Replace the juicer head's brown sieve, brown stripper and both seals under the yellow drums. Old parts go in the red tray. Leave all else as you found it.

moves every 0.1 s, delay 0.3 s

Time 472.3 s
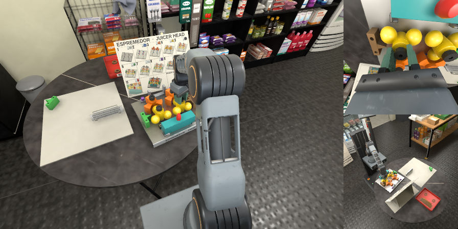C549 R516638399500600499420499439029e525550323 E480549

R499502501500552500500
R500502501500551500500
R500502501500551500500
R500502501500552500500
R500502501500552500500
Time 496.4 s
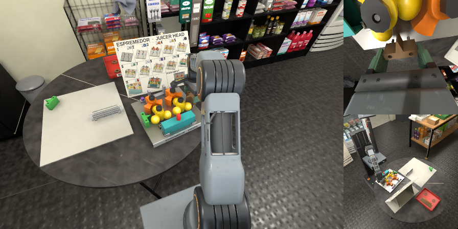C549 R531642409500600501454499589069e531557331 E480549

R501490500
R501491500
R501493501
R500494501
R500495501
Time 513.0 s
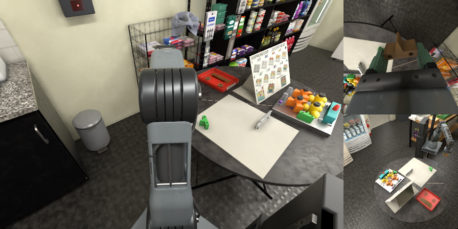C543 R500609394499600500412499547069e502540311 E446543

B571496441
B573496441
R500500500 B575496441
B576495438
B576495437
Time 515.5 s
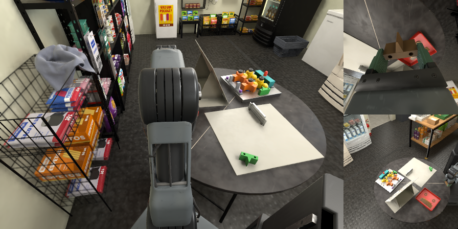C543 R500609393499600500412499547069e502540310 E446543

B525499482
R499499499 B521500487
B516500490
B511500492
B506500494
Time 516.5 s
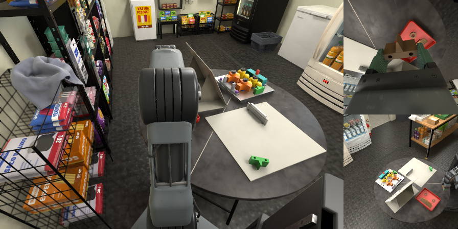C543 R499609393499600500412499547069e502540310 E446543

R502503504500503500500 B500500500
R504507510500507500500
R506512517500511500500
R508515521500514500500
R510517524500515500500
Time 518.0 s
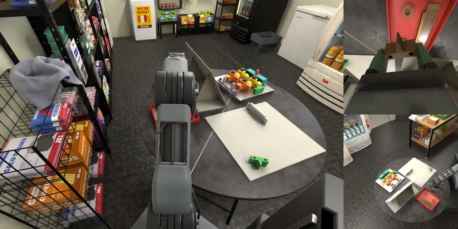C543 R510627418499600500450500586069e506556336 E446543

R500526503500507500500
R500520502500505500500
R499514502500503500500
R499509502500502500500
R499505501
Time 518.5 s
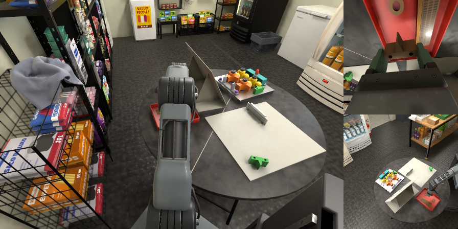C543 R512641423499600500467499594069e507564343 E446543

hold
hold
hold
R500502500
R499505500
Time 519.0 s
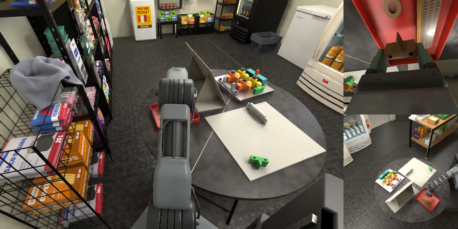C543 R512646424499600500471500596069e507566345 E446543

R499509500
R499511500
R499513500
R499513500
R500513500
R500512499
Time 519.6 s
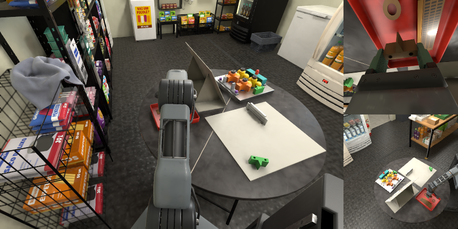C543 R512649424499600500470500596069e507567346 E446543

R500510499
R500508500
R500507500
R500506500
hold
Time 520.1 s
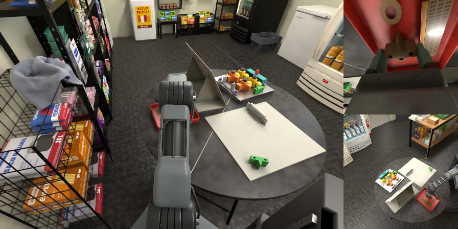C543 R511656424499600500470500596069e507569347 E446543

R500502500
hold
hold
hold
R500500500500501499514
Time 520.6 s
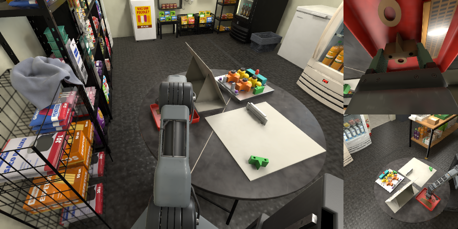C543 R511658424499600500470500596069e507570348 E446543

R500500500500501499512
R500500500500500500500
hold
hold
hold
hold
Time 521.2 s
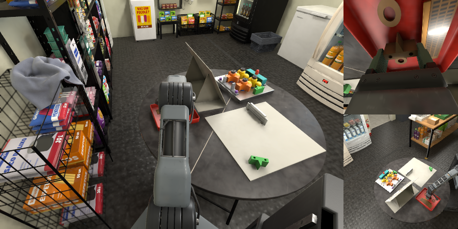C543 R511659424500600500471500596072e507570348 E446543

hold
R500491499
R500482499
R501478499
R501480500
R501480501
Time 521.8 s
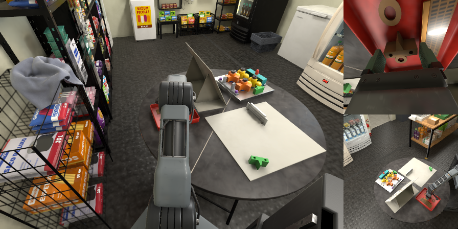C543 R511656424499600500471500596081e507570348 E446543

R500481501
R500487500
hold
hold
hold
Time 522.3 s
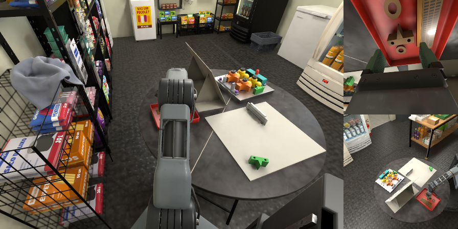C543 R512646424499600500471499596081e507566345 E446543

hold
R505496495500498500500
R511491488500496500505
R519484479501493500500
R525483473500491500500
R531487471500490500500
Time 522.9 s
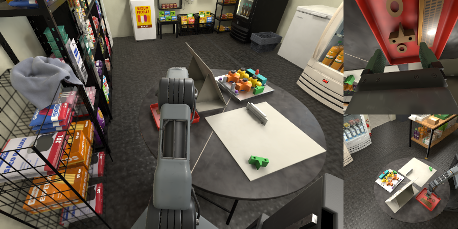C543 R513644422499600500469500595081e507565344 E446543

R534493473500488500505
R536498473499488500497
R536500472499488500500
R536500471500488500500
R536498470500488500500
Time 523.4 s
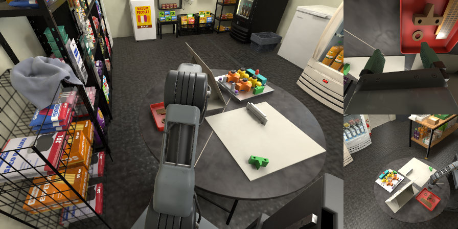C543 R528638409499600501452499588086e512554333 E446543

R537498470500488499500
R538500471499488499500
R538500472499488500500
R537499472500488500500
R536499472500488500500
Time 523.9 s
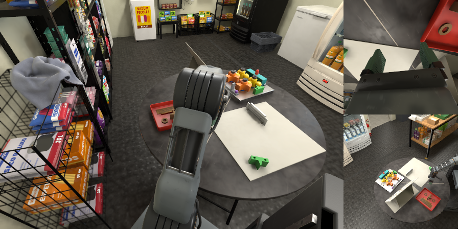C543 R547638393499600501434499575084e518548324 E446543

R535500472500488499504
R535501473499488499500
R536500473499488500500
R537499473500488500500
R538499472500487500500
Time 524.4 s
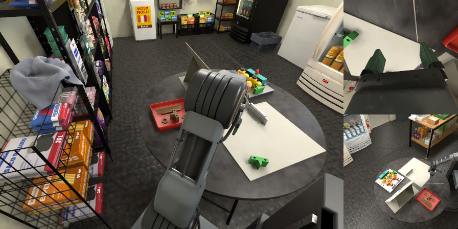C543 R566638378499600501419499559085e524546317 E446543

R537499472500487499500
R536501472500488499500
R534503473499489499503
R532506474499490500500
R525514480500493500500
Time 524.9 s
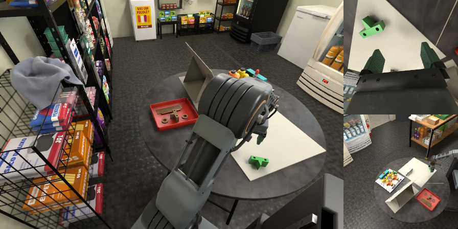C543 R586638363499600500408499538088e531546311 E446543

R518521486
R511521491500500499495
R507517494
R503511496
R501507498500500500505
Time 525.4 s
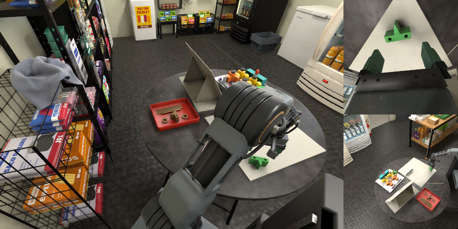C543 R599645353499600500404499527091e539549309 E446543

R501503499
hold
hold
hold
hold
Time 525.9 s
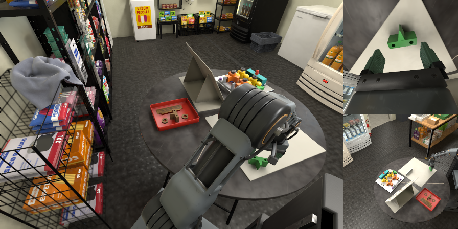C543 R601649351499600500404499527086e542551310 E446543

hold
R499502500
R498505499500500500497
R496508499499499500500
R496510498500499500506
R497512498
R499512498
R500511500
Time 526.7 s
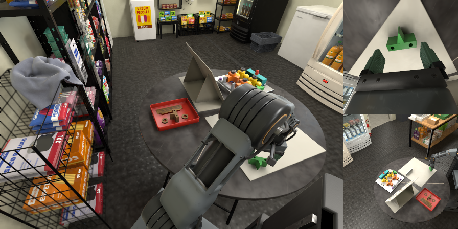C543 R600651351500600500403500526086e542552310 E446543

R500509501
R499507501
R499505501
R499503500500500500503
hold
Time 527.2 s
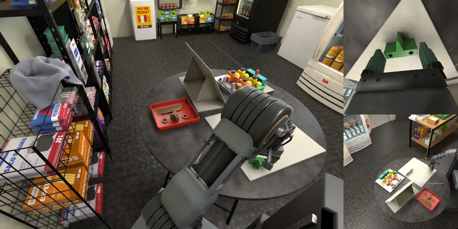C543 R599657350499600500403499526082e544553312 E446543

hold
R500500500500500500496
hold
hold
R500500500500500500506
R500500500500500500514
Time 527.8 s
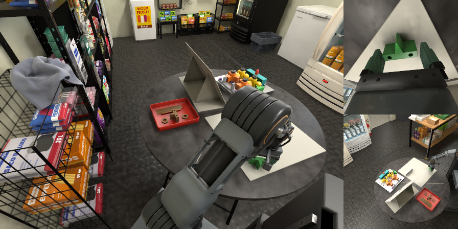C543 R599658350499600500403499526085e544554312 E446543

hold
hold
R500499500500500500460
R500499500500500500460
R500500500500500500460
R500500500500500500460
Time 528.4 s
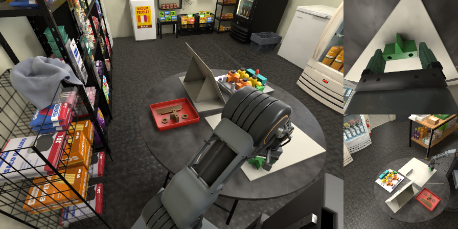C543 R599658350499600500403499526082e544554312 E446543

R500500500500500500460
R500500500500500500460
R500500500500500500460
R500500500500500500490
R500500500500500500490
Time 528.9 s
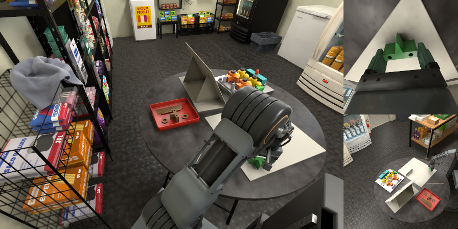C543 R599658350499600500403499526070e544554312 E446543

R500500500500500500490
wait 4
R500492500
R500482500
R500469499
R499462499
R491462502
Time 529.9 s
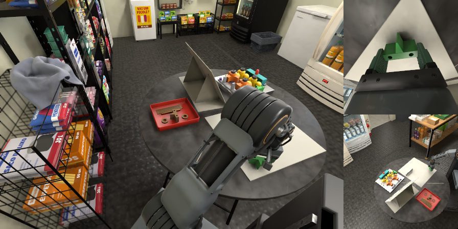C543 R599656350499600500403499526069e544553312 E446543

R481468507499501500500
R471474513499502500500
R465477517500503501500
R462478519
R462478519500502501500
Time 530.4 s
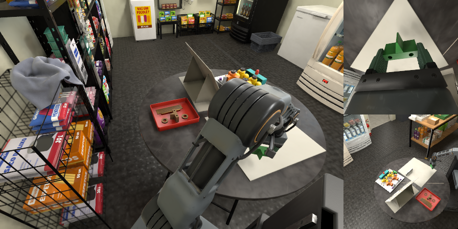C543 R594638352500600500404500527069e536547307 E446543

R463479519500503500500
R463480519
R461481519500502501500
R461480519500502501500
R461480518500503500500
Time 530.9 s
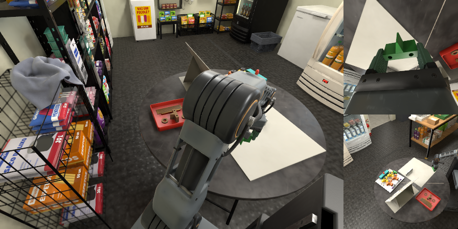C543 R574627362500600500405500532069e523541305 E446543

R461479517500503500500
R461482516
R461486517500502501500
R461491517501503501500
R460493517501503500500
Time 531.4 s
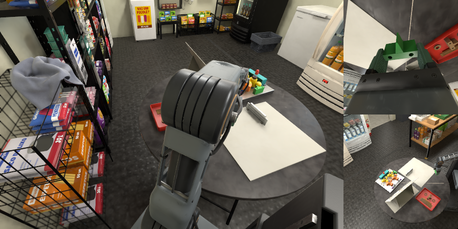C543 R554616372500600499407500536069e514538302 E446543

R459496517500503500500
R458497517500503501500
R458497517500503501500
R457496515500503500500
R456496515500503500500
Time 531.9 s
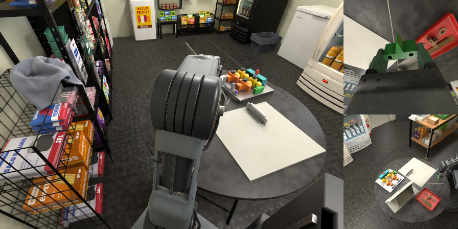C543 R533612381500600500409500541069e509538302 E446543

R457495515
R462495513500502501500
R469496510500502501500
R478497508500502501500
R485498506
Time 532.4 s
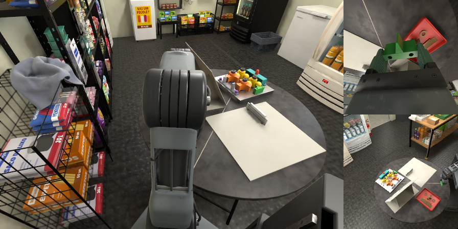C543 R510610389500600500411500545069e505539306 E446543

R490499504500501500500
R494500502
R497500501
hold
hold
